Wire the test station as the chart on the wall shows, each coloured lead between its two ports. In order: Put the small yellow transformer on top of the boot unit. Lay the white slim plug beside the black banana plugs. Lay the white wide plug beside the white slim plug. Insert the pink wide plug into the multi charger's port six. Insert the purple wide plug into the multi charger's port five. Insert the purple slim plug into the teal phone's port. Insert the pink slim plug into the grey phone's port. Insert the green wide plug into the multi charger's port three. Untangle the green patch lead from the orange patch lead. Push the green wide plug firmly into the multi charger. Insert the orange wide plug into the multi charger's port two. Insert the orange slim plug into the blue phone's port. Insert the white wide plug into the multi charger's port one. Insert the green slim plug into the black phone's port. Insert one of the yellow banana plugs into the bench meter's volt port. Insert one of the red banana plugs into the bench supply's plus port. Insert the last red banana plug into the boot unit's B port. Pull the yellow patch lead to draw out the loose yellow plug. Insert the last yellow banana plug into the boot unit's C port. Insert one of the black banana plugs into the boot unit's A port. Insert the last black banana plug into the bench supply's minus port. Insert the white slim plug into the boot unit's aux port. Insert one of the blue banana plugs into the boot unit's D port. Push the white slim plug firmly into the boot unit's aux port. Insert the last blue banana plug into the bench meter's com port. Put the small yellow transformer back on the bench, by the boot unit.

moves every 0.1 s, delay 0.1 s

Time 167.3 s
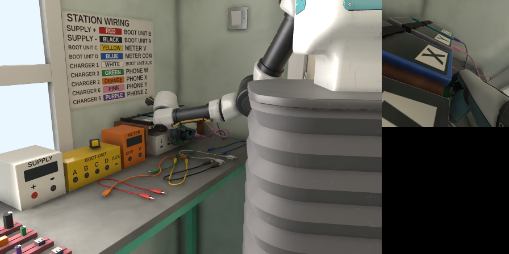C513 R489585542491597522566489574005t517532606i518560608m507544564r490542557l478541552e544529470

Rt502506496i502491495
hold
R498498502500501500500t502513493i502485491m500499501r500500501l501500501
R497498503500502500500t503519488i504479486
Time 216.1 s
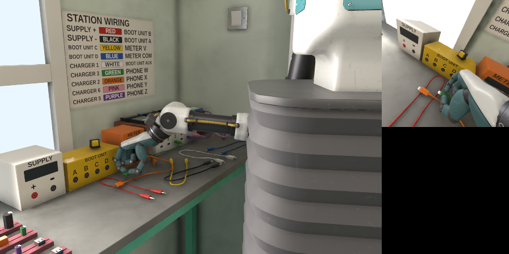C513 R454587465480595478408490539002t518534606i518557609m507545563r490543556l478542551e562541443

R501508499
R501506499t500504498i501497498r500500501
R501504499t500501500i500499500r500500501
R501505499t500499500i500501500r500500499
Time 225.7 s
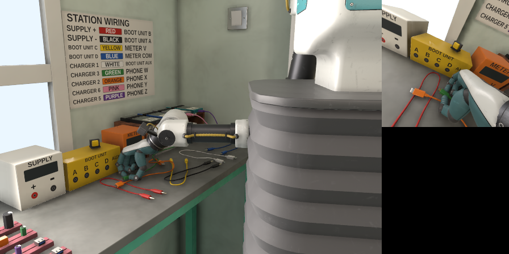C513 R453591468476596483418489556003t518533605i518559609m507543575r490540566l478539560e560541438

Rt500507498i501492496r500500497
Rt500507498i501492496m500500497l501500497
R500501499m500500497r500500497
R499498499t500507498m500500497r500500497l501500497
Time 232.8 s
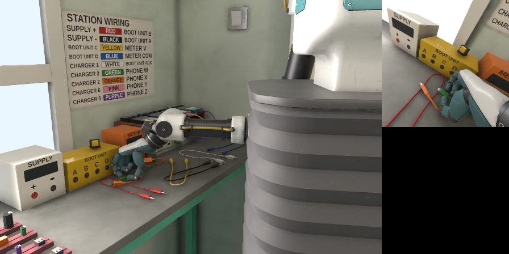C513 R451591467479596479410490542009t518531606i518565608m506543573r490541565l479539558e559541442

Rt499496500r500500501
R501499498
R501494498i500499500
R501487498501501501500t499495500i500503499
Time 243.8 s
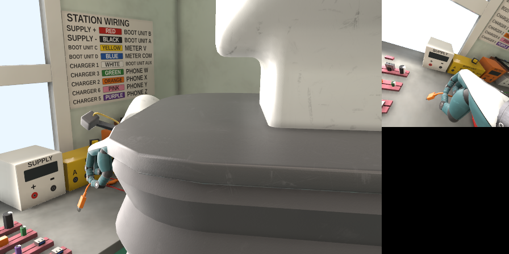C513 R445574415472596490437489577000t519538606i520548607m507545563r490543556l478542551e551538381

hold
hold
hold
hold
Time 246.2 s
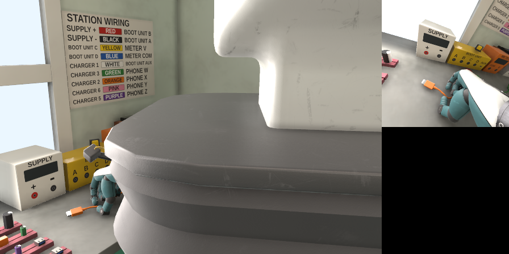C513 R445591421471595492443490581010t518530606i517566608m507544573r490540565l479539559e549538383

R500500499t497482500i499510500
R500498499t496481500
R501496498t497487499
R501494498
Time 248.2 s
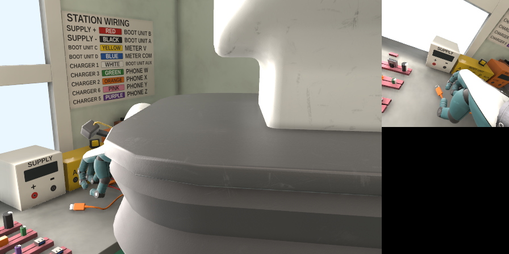C513 R442577418472595489433489574012t517527606i518565607m506544573r490540565l478539559e550537386

R512478526500528500500
R511485523500523499500
R508490517500517499500i500501500
R505494510501510499500
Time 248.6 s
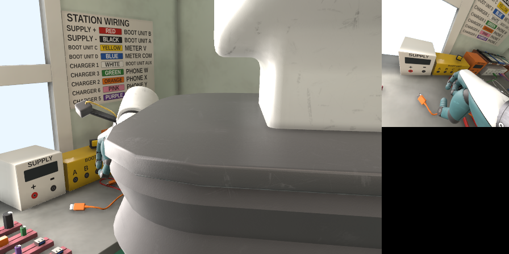C513 R446569428470595498462490592013t517528607i517566608m506544574r490540566l478539560e548537388

R502497504501505500500
hold
hold
hold
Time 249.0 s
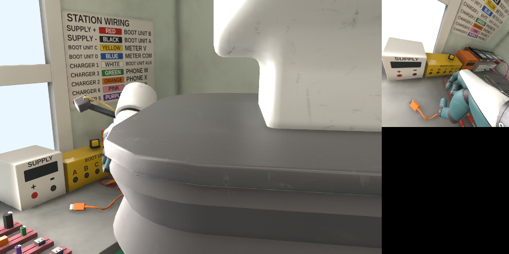C513 R448568431470595502471489595013t517527607i517567608m506544574r490540566l478539560e547537389

hold
hold
R498499499
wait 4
B499497500
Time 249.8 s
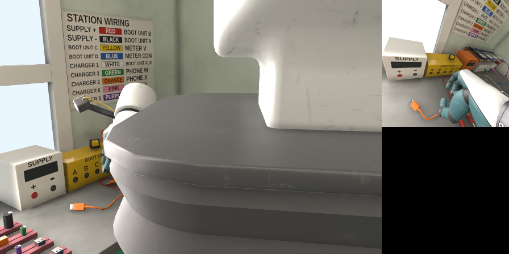C513 R448568431470595502471489595013t517527607i517567608m506544574r490540566l478539560e547538389

B497493500
R500500500 B494488500
B492482500
B490477500
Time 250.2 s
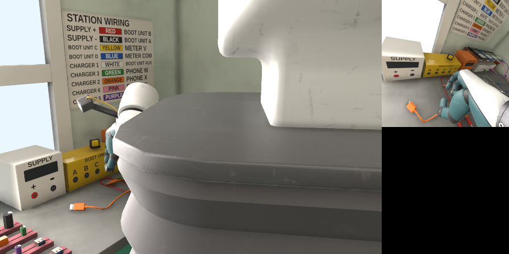C513 R449568434471596502471489595013t517527607i517567608m506544574r490540566l478539560e549537392

B488473500
B486469500
B485466501
B484463501
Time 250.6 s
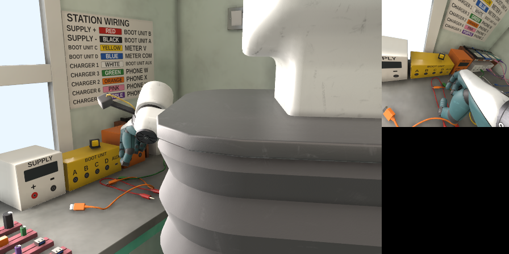C513 R457569445470596502471489595013t517527607i517567608m506544574r490540566l478539560e555537402

B482461500
B481459500
B482459500
B482459500
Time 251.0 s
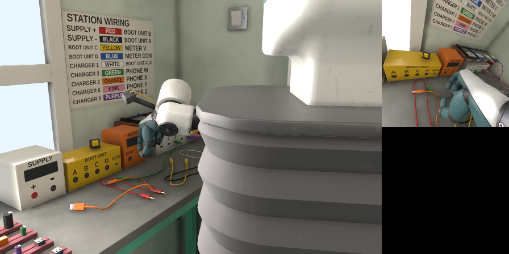C513 R466569461470595502471489595013t517527607i517567608m506544574r490540566l478539560e565537417

B482460500
B483461501
R499498498 B483462501
B484466500
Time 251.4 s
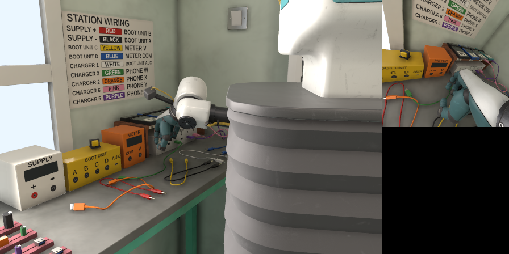C513 R476568476470595501471489595013t517527607i517567608m506544574r490540566l478539560e574538433

B486469500
B488473500
B490477500
B492482500
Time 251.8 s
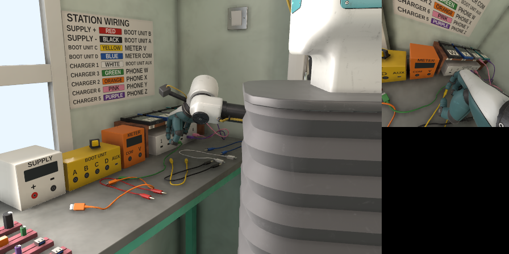C513 R484568488470595501471489595013t517527607i517567608m506544574r490540566l478539560e582538445

B494487500
B497492500
hold
hold
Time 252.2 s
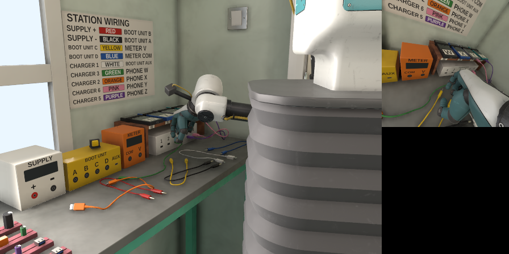C513 R486568493470595501471489595013t517527607i517567608m506544574r490540566l478539560e585538451

R500498505500502500500
R503497514500506500500
R507496527500513500500
R510496537500520500500
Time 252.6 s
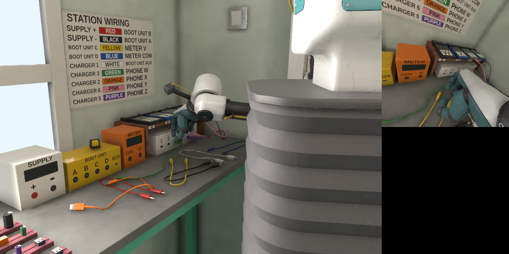C513 R487568496470595503475489596013t517527607i517567608m506544574r490540566l478539560e586537454

R511497542500525500500
R511498542500528499500
R509500541500529499500
R508504541501530499500
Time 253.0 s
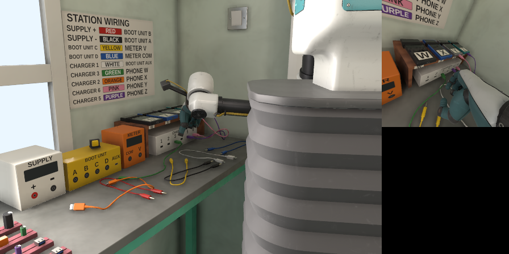C513 R491567513473596512508490599013t517527607i517567608m506544574r490540566l478539560e581534465

R508510542501530499500
R508515542500529500500
R505518539500523500500
R502518532500516499500
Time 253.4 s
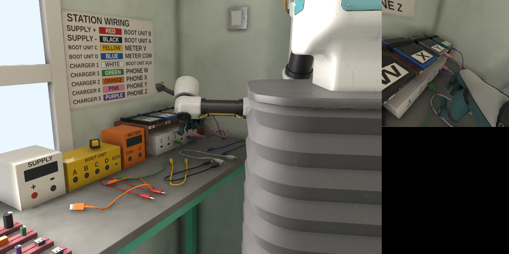C513 R494572530479596521545490589013t517527607i517567608m506544574r490540566l478539560e570533471

R498514521500508499500
R496509512501503500500
R497504505
hold
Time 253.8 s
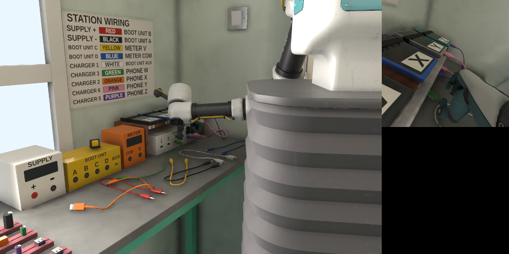C513 R493578538482596524554490583013t517527607i517567608m506544574r490540566l478539560e562532473

R500498499500500500500
hold
hold
R495502500
R491506502
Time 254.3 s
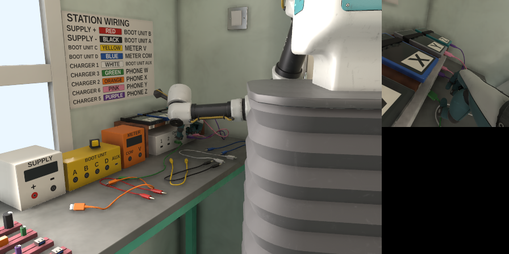C513 R493578538482596524555490583013t517527607i517567608m506544574r490540566l478539560e561532473

R489508503
R490508503
R492509502
R495511501
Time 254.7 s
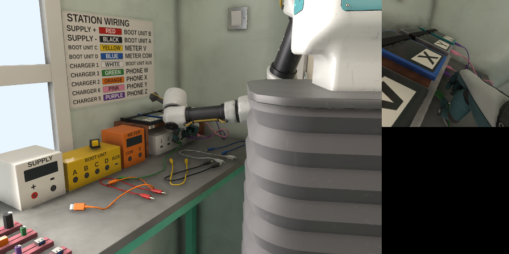C513 R489582540483596523555490583013t517527607i517567608m506544574r490540566l478539560e556532471

R498509500
R500505500
hold
R500499499
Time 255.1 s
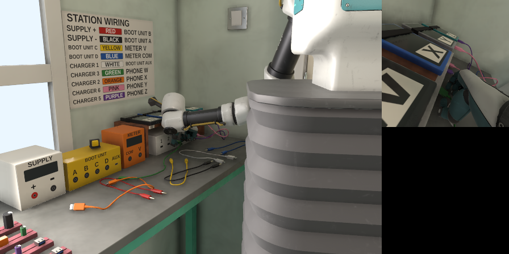C513 R488585540483596523554490583013t517527607i517567608m506544574r490540566l478539560e553532470

hold
Rt500505500i500495500
hold
Ri501495500
Ri501495500
Rt500501500i500499500
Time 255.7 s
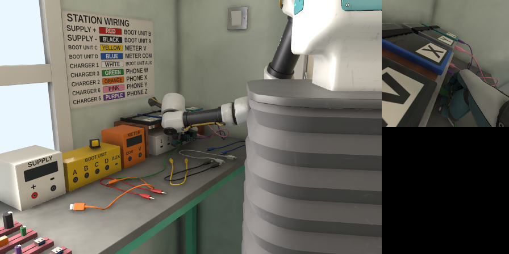C513 R488585540482596524554490583007t517532607i518563608m506544574r490540566l478539560e553532470

Rt501501498i501496497m500500499r500500499l501500499
Rt501510494i502488493m500500497r500500497l501500497
Rt502518489i504481488
R500498500t502519489i504480488m500500497r500500497l501500497
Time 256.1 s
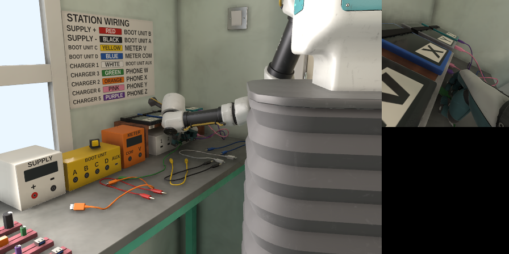C513 R488585540483596523555490583005t518532606i518561607m506544573r490540565l479539559e553532470

R500498502t502521488i504479487m500500497r500500497l501500497
R499498504500503500500m500500497r500500497
R496497504500508500500t503521487m500500497r500500497l500500498
R494497502500510500500m500500497r500500497l500500498
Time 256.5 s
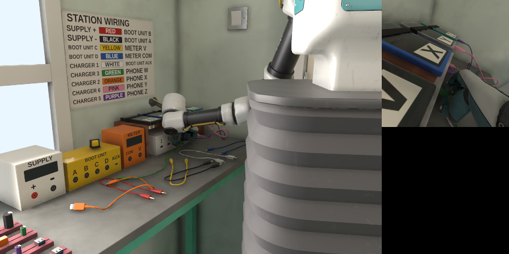C513 R488586541483596524556489582004t516533606i519559608m506544569r490540561l479539555e553532470

R494497502
Ri504479486m500500497r500501498l500501498
hold
hold
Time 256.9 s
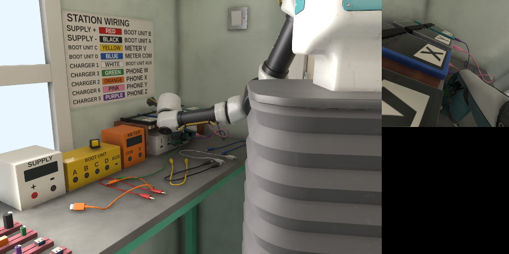C513 R488586541485596525563490577003t516534606i519559608m506544566r491540558l479540553e548531470

R499497502m500501498r499501499l500501499
R500497503
R500497504
R500497505t506521486i505480486r500501499l500501499
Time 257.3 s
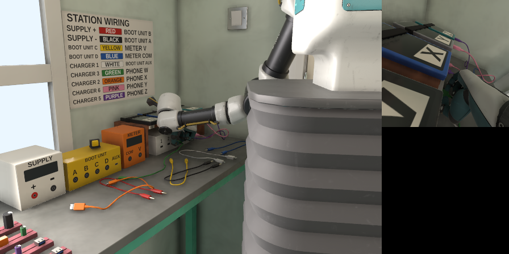C513 R488586541485596525562490577004t515533606i518559608m506545563r490541557l478541551e548531470

R499497505
hold
hold
R498496503
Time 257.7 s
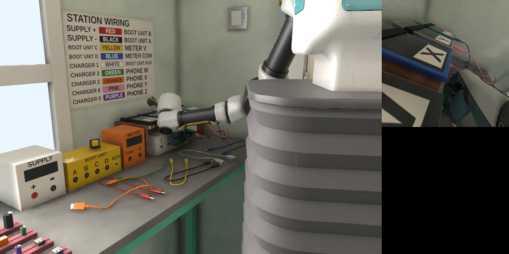C513 R488586542485596525562490577003t514534606i518559608m506545563r490542556l478542551e548531470

hold
hold
R499496501t504511495i502489494
R500496500t501500500i500499500
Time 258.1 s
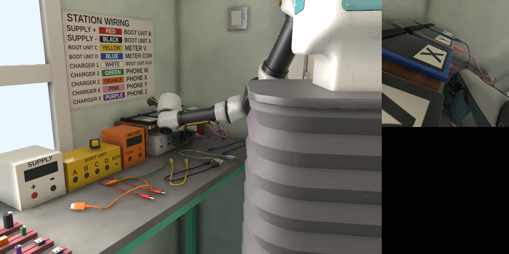C513 R488586542485596525562490577003t514534606i518559608m506545563r490542556l478542551e548531470

R501496499t500497500i500502500
R502497498t500495500i499504499
R507497494500496500500t500496500
R511498490500492500500t500498500i500502500
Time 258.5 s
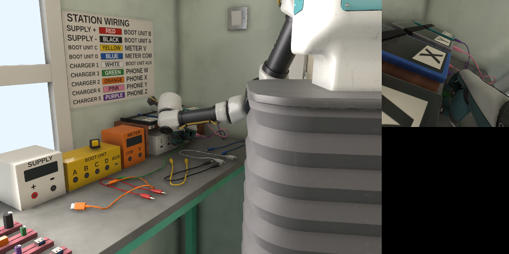C513 R488585542485596525562490577009t514530606i518562608m506545563r490542556l478542551e549531470

R510498491500493500500t502500500i500502500m500499505r500498503l500499501
Rt503500500m500499506r500498506l501498505
R500498498500499500500m500500506r500500505l500498504
R499499499t502505500i500495500m500500507r500500507l501498507
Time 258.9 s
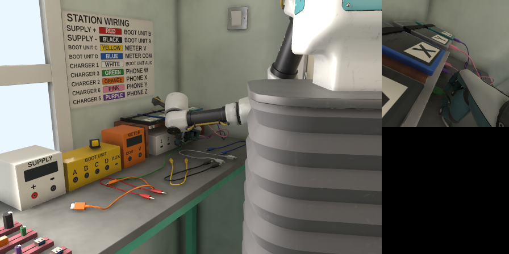C513 R491585540483596524557490582010t516529606i518564608m506544568r490540560l479540554e556532471

Rm500500506
R500499500i501495500
Ri501495500
Rt500501500i500495500
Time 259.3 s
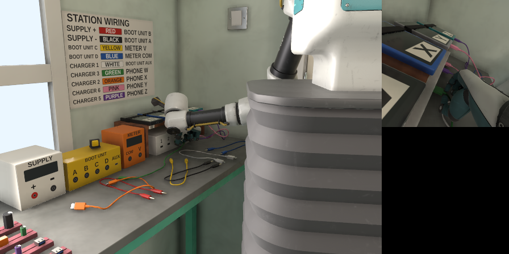C513 R491585540483596524556490582003t517534606i518559608m506544574r490540566l479539559e556532470

Rt500502500i500495500
Rt500503500i500495500
R500499499t500503500i500495499
Rt500503500
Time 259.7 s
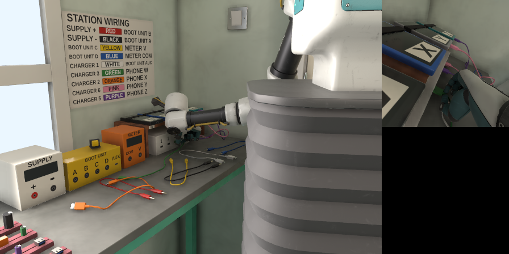C513 R491585540483596524556490582000t517536606i519554608m506544574r490540566l479539559e556532471

Rt501503498i501496497
Ri501495497m500500498r500500499l500501499
R499498499t501503498r500500498
R498498500t500504498i501495497m500500497r500500497l500501498
R496498501500501500500t500505498i501494497
